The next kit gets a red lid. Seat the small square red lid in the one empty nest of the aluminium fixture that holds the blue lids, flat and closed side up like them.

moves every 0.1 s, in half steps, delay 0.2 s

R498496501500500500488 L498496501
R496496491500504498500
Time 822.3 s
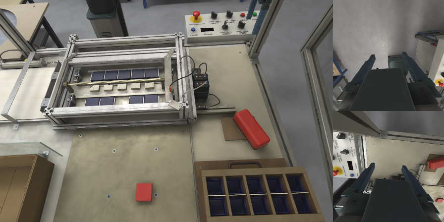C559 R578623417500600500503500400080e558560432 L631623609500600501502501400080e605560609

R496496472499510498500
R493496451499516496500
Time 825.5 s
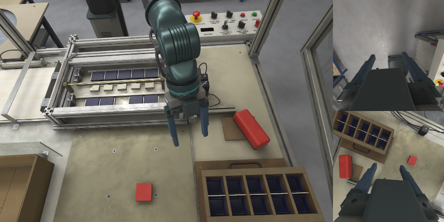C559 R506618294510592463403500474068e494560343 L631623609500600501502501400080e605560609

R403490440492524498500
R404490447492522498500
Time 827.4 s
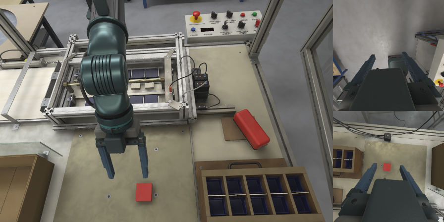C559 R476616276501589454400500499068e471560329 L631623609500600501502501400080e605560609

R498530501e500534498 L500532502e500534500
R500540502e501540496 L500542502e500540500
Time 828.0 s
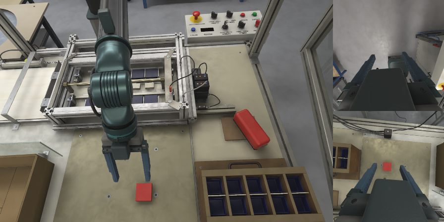C559 R476628275501590456400500499068e472572329 L631635609500600501502501400080e605572609

R499548504e500544498 L498556501e500544500
R497550503e500544498 L500556502e500544500
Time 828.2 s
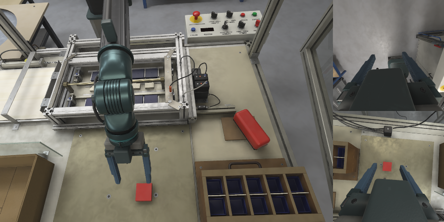C559 R476635276501590456400500499068e471577328 L631641608500600501502501400080e605577609

R498550501e500544498 L500556502e500544500
R498548501e500544498 L497554503e500544500
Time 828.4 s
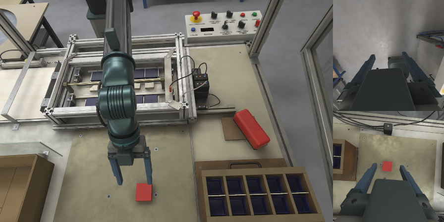C559 R476639276501590456400500499068e472582329 L631645608500600501502501400080e606582609

R500550502e500544498 L497556503e498544500
R498550501e500544498 L498556501e500544500
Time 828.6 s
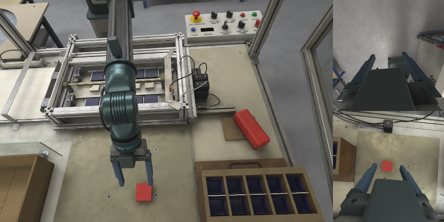C559 R476645276501590456400500499068e471587328 L631651609500600501502501400080e606587609

R498550501e500544498 L500556502e500544500
R497548503e500544500 L498554501e500544500
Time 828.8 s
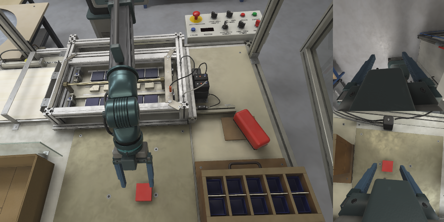C559 R476649276501590456400500499068e472592328 L631655609500600501502501400080e606592609

R499548504e500544500 L498554501e500544500
R500548502e500544498 L498554501e500544500
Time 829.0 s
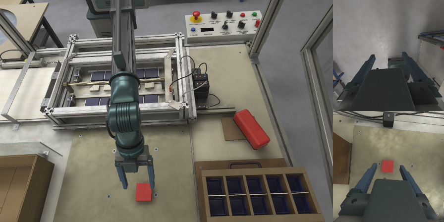C559 R476654276501590456400500499068e471597329 L631660609500600501502501400080e606597609

R498544501e500544500 L500550502e500544500
R498534501e501542506 L500540502e500542500
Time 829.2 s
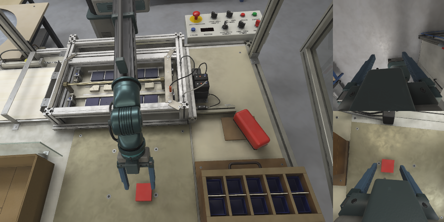C559 R476660276501590456400500499068e472602329 L631666609500600501502501400080e605602609

R498520501e501528506 L498526501e500528500
hold
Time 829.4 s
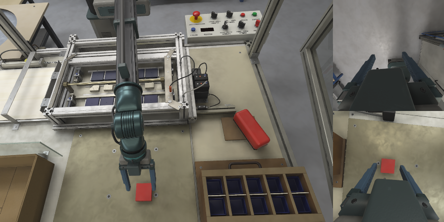C559 R476664276501589454400500499068e471607329 L631670609500600501502501400080e606607609

hold
hold
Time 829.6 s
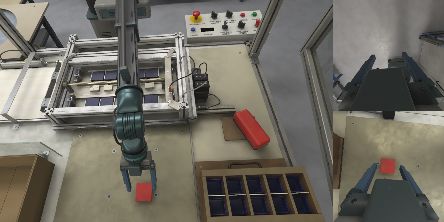C559 R476664276501589454400500499068e471608330 L631671609500600501502501400080e605608609

hold
hold
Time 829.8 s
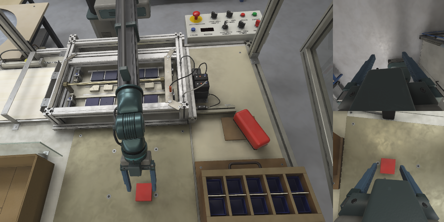C559 R476664276501589454400500499068e472608329 L631671609500600501502501400080e605608609

R499494498498500500500
R499492494496500499500
R499492496
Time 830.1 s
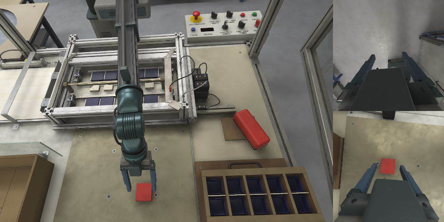C559 R476664275501589454400500499068e472608329 L631671609500600501502501400080e605608609

R500494500
hold
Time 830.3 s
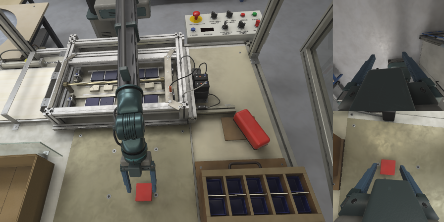C559 R476664275501588453400500499068e472608329 L631671608500600501502501400080e605608609

hold
hold
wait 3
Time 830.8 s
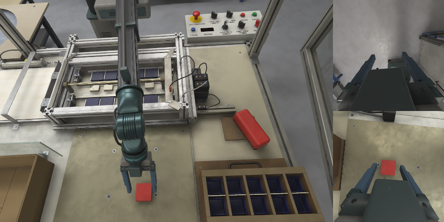C559 R476664275501588453400500499068e472608329 L631671608500600501502501400080e605608609

hold
R498500501 L500502502
R498512501e502518500 L500516502e500518500
R500528502e502534500 L500532502e500534500
R500538502e502542500 L498540501e498542500
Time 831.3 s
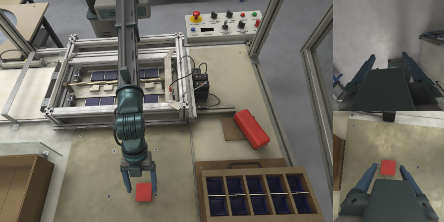C559 R476664275501588453400500499068e472609329 L631671609500600501502501400080e606609609

R500534502e502540500 L498538501e498540500
R498520501e500526500 L498522501e500526500
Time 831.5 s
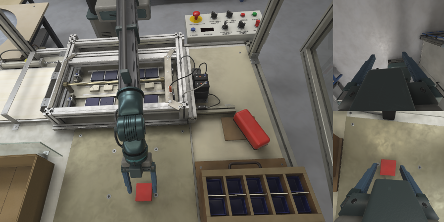C559 R476668275501588453400500499068e472614329 L631675609500600501502501400080e606614609

hold
hold
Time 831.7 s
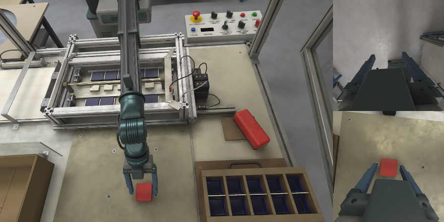C559 R476672275501588453400500499068e472617329 L631679608500600501502501400080e605617609

hold
hold
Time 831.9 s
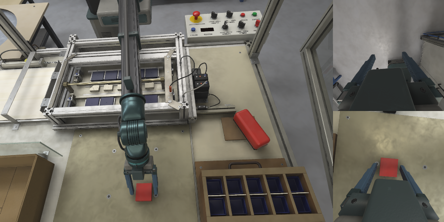C559 R476673274501588453400500499068e472617329 L631680608500600501502501400080e605617609

R498496501500500500480
hold
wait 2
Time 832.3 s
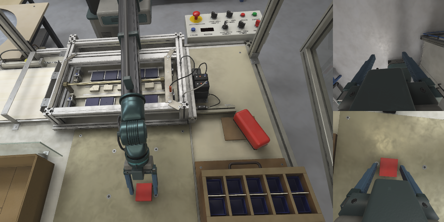C559 R476673274501588453400500499068e472617329 L631680609500600501502501400080e605617609

hold
hold
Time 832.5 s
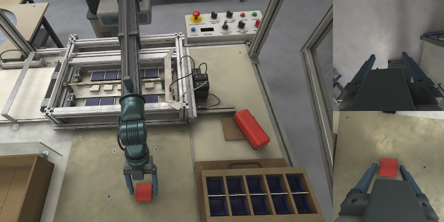C559 R476673274501588453400500499052e472617329 L631680608500600501502501400080e605617609

R500494502498500500493
hold
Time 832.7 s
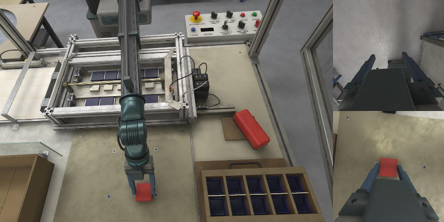C559 R476673274501588453400500499052e472617329 L631680608500600501502501400080e605617609

hold
R498496501
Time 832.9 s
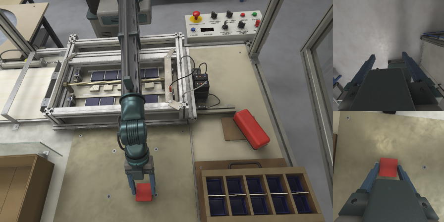C559 R476673275501588452400500499052e472617330 L631680608500600501502501400080e605617609

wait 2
R498488501e502494499 L500492502e500494500
R498476501e502480499 L500478502e500480500
R500460502e502466500 L497462503e500466500
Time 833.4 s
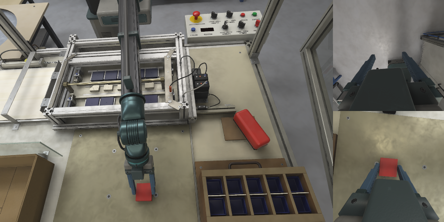C559 R476672275501588452400500499052e472617330 L631680608500600501502501400080e606617609

R500446502e501458502 L497448503e498458500
R498436501e500454508 L498438501e500454500
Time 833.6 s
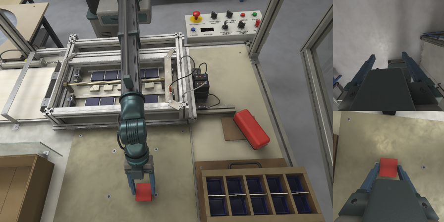C559 R476670274501588452400500499052e472613330 L631677608500600501502501400080e606613609

R497438503e501454506 L500440502e500454498
R497442503e501456502 L498440501e500456500
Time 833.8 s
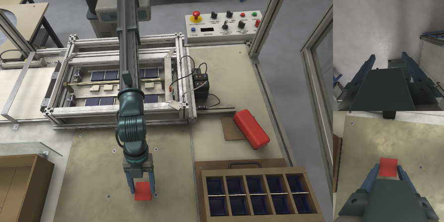C559 R476665274501588452400500499052e472608330 L631672609500600501502501400080e605608609

R498444501e500456498 L498442501e500456500
R498444501e500456498 L498442501e500456500
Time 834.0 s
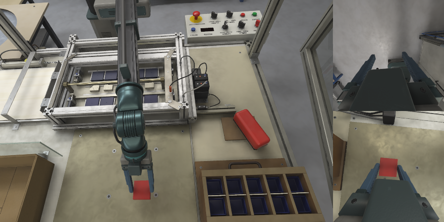C559 R476659275501587451400500499052e472603331 L631667609500600501502501400080e605603609

R498442501e502456500 L500440502e500456500
R500446502e502456499 L500444502e500456500
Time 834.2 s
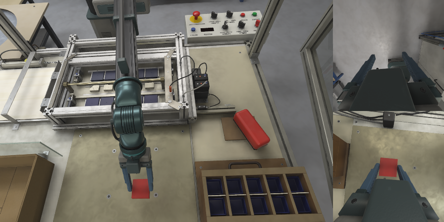C559 R476654275501587451400500499052e472598330 L631662609500600501502501400080e605598609

R500458502e502458490 L498454501e500458500
R498474501e502474492 L498472501e498474500
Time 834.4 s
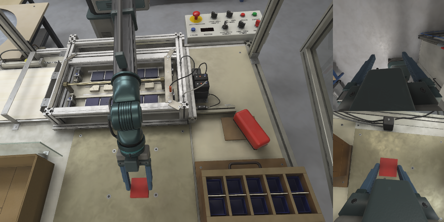C559 R476649275501587451400500499052e472593330 L631657609500600501502501400080e606593609

hold
hold
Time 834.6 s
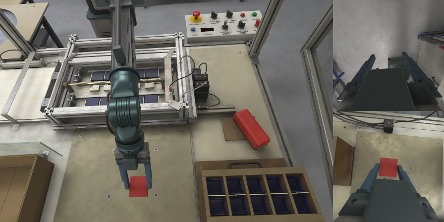C559 R476645275501588452400500499052e472590329 L631653609500600501502501400080e605590609

hold
hold
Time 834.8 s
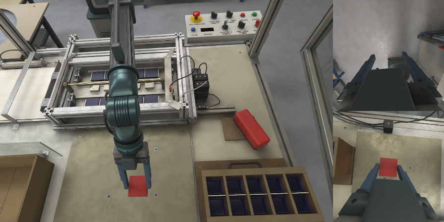C559 R476645274501588452400500499052e472590329 L631653609500600501502501400080e606590609

R490496516500510500500
R478496532500520500500
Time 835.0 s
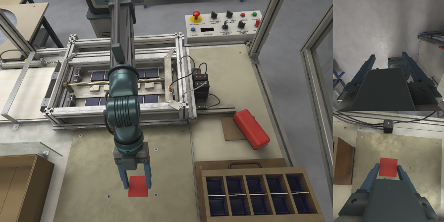C559 R476645274501588452400500499052e472590330 L631653609500600501502501400080e606590609

R469496546500530500500
R464496555500536500500
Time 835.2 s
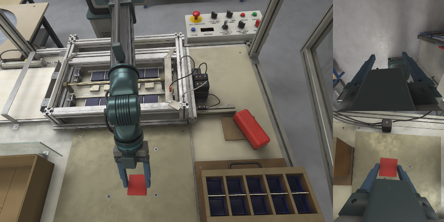C559 R474645277497588453400500506052e472590332 L631653609500600501502501400080e606590609

R465496562500538500500
R465496564500538500500
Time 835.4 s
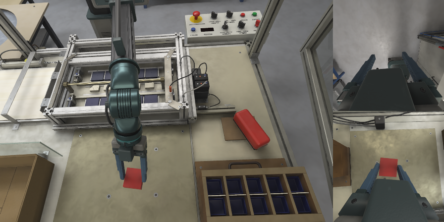C559 R471645283491588454402500519052e472590337 L631653609500600501502501400080e606590609

R464496566500540502500
R464496568500540502500
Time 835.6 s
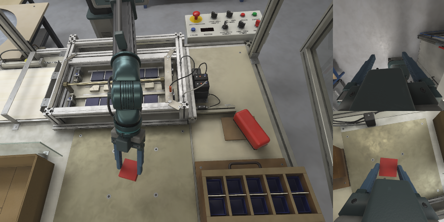C559 R467645290485588455406501533052e472590343 L631653609500600501502501400080e606590609

R467496572500538500500
R469496573500538500500
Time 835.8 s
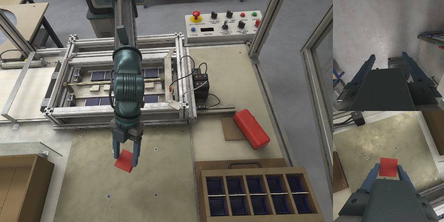C559 R463645297478588458412500547052e473590348 L631653609500600501502501400080e606590609

R468496575500538500500
R470496577500538500500
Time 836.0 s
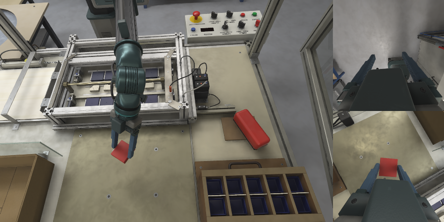C559 R460645304472588461419500559052e473590354 L631653609500600501502501400080e606590609

R471496580500538500500
R475496582502538500500
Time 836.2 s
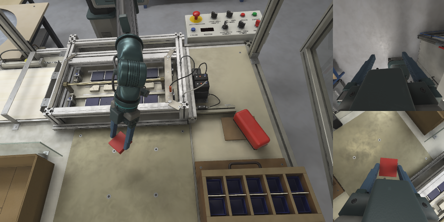C559 R457645312467588465428500569052e473590359 L631653609500600501502501400080e606590609

R476496585502538500500
R478498585500540500500
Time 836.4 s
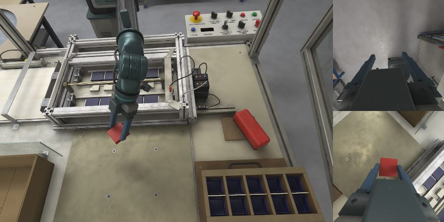C559 R454645323462588472441500581052e473590364 L631653609500600501502501400080e606590609

R478496587500540500500
R481496588500538500500
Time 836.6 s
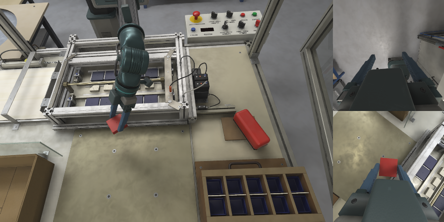C559 R452645330459588477451500587052e473590370 L631653609500600501502501400080e606590609

R485498589500538500500
R488498588500538500500
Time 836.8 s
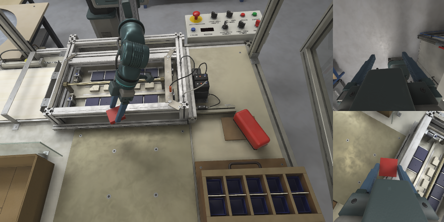C559 R450645339456588483464500593052e473590375 L631653609500600501502501400080e606590609

R489498582500534500500
R493498574502530500500
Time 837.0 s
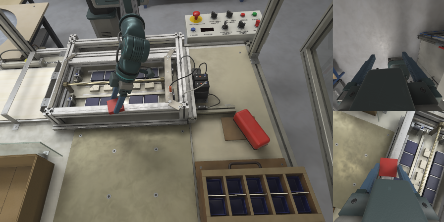C559 R448645351453588490481501598052e472590381 L631653609500600501502501400080e606590609

R495498556502524500500
R497498538500516500500
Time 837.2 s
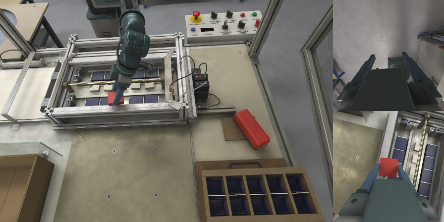C559 R448645357453588494489500599052e472590385 L631653609500600501502501400080e606590609

R497498522500508500500
R498498510500504500500
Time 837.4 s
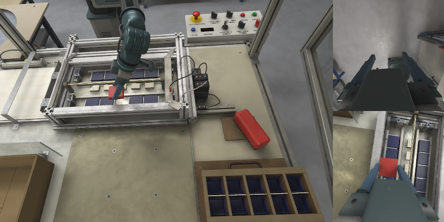C559 R448645361453588498495500600052e472590387 L631653609500600501502501400080e606590609

hold
hold
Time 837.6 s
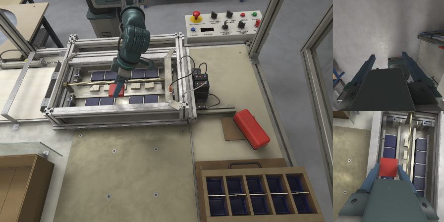C559 R448645362453588499497500600052e472590388 L631653609500600501502501400080e606590609

hold
hold
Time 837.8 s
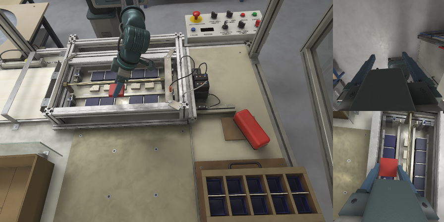C559 R448645362453588499497500600052e472590388 L631653609500600501502501400080e606590609

R497506503e500510500 L498508501e500510500
R497524503e500526500 L498524501e500526500
R500540502e498540500 L500540502e500540500
R500550500e496544499 L500550502e500544500
